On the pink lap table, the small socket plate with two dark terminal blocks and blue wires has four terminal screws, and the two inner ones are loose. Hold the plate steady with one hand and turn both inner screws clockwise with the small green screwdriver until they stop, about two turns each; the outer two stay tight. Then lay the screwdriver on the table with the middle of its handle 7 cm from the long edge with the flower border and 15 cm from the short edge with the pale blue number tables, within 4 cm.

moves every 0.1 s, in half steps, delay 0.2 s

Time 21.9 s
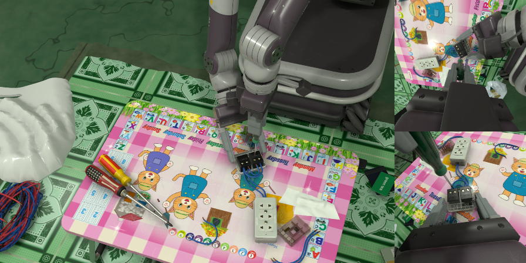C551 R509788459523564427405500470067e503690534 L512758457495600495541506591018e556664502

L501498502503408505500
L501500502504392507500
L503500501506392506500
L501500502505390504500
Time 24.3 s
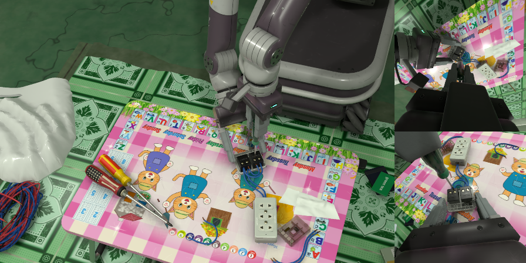C551 R509788459523564427405500470067e503690534 L512760457495600495553498415018e556664501

hold
L503504501
L503510501
L501512502
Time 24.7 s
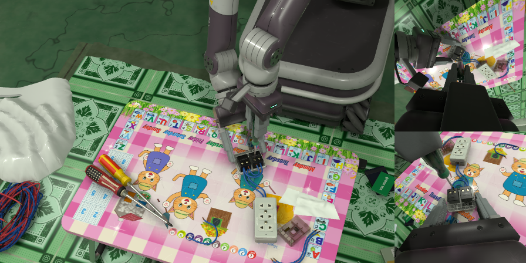C551 R509788459523564427405500470067e503690534 L512760457495600495553498415018e555665501

L501510502
hold
hold
hold
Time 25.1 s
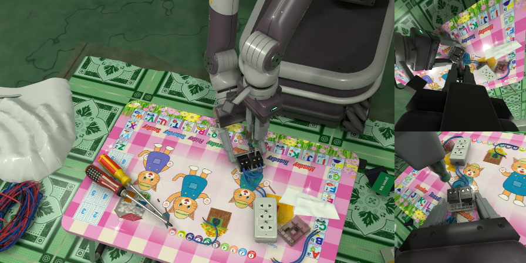C551 R509788459523564427405500470067e503691534 L512762457495600495553498415018e555666501

L501506502500508500500
L501506502499546498500
L501506502497588495500
L501506502494606494500
L501506502495610496500
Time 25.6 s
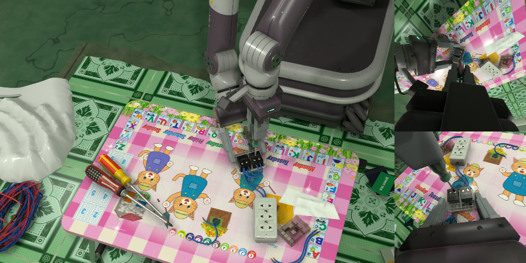C551 R509788459523564427405500470067e503691534 L512762457495600495523496403018e555666501

L501506502497612495500
L501506502496612493500
L501506502494610494500
L501506502495610496500
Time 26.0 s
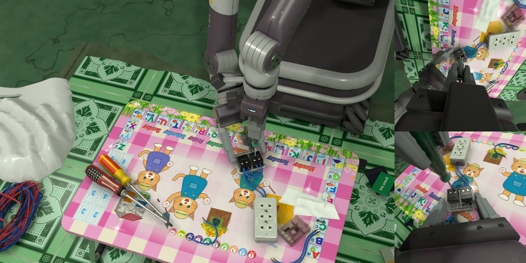C551 R509788459523564427405500470067e503691534 L512762457495600495444493418018e555666501

L501506502497610495500
L501506502496610493500
L501506502494612494500
L502506503495612496500
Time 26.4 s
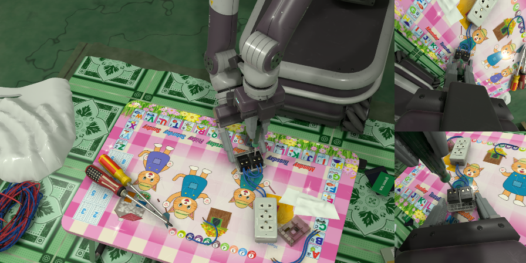C551 R509788459523564427405500470067e503691534 L512762457495600495401495486018e555666501

L501506502497612495500
L501506502496610493500
L502506503494610494500
L502506503494612494500
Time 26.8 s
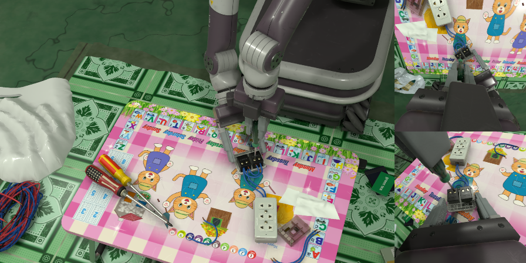C551 R509788459523564427405500470067e503691534 L512762457495600495422499563017e555666501

L503506501496612493500
L503506501496612493500
L503506501494612494500
L501506502494610494500
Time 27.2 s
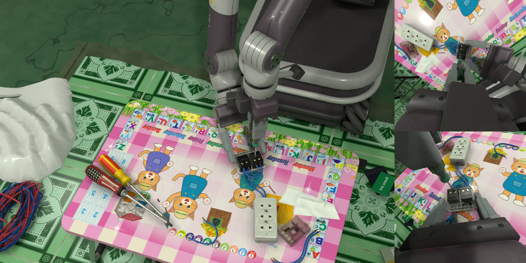C551 R509788459523564427405500470067e503691534 L512762457495600495494504600017e555666501

L501506502496612493500
L503506501496612493500
L503506501495610496500
L503506501495610496500
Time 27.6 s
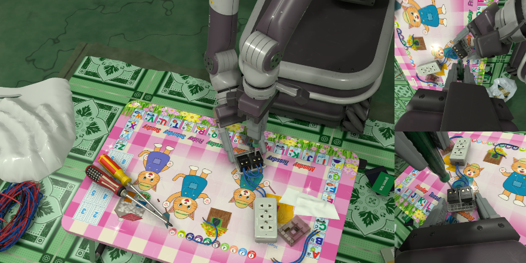C551 R509788459523564427405500470067e503691534 L512762457496600495569507572017e555666501

L501506502494612494500
L501506502494612494500
L503506501494610494500
L503506501495604496500
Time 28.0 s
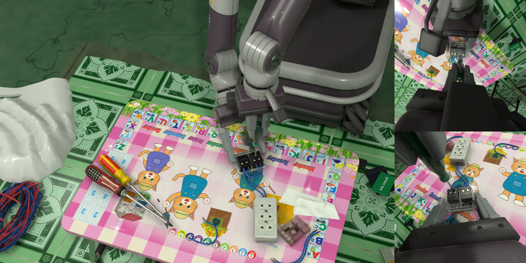C551 R509788459523564427405500470067e503691534 L512762457495600495600505498017e555666501

L503506501498566497500
L501506502499524498500
hold
hold
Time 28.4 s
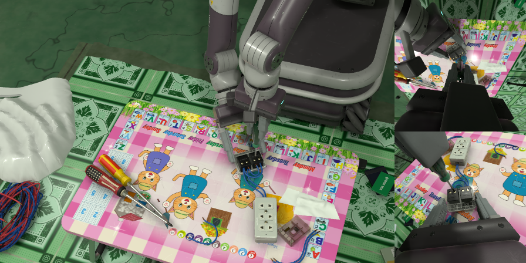C551 R509788459523564427405500470067e503691534 L512762457495600495587502450017e555666501

L501494502
L500484500500492500500
L500482500501454502500
L501490502503414505500
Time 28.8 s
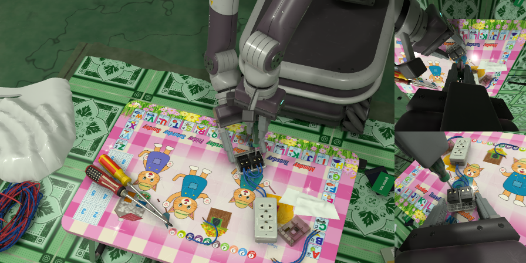C551 R509788459523564427405500470067e503690534 L512760457495600495588502452017e555665501

L501496502503396505500
L500496500503392505500
L500496500504390507500
L501498502504390507500
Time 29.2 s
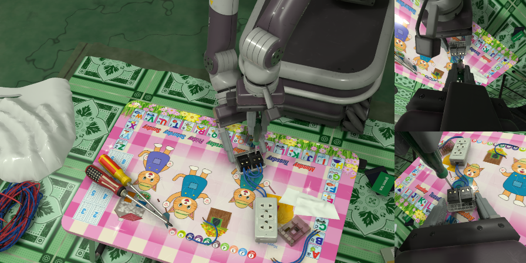C551 R509788459523564427405500470067e503690534 L512759457495600495597506522017e555664501

L501498502506390506500
L499498503506390506500
L500498500505390504500
L500498500503390505500
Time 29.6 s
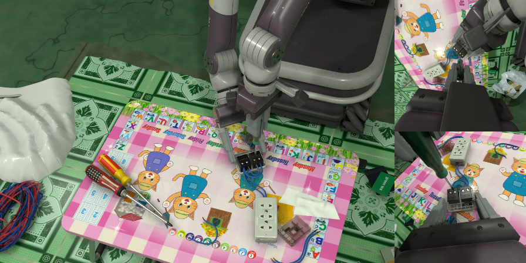C551 R509788459523564427405500470067e503690534 L512759457495600495550507586017e555664501

L500498500504392507500
L501498502504392507500
L501498502506390506500
L498498501506390506500
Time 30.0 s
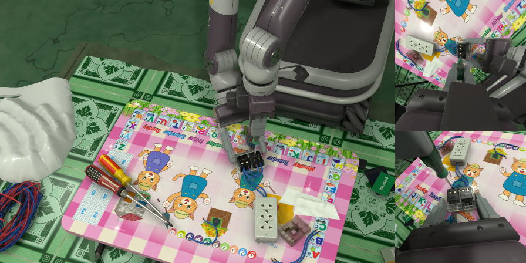C551 R509788459523564427405500470067e503690534 L512759457495600495470504595017e555664501

L500498500503390505500
L500498500503390505500
L500498500504390507500
L500498500504392507500
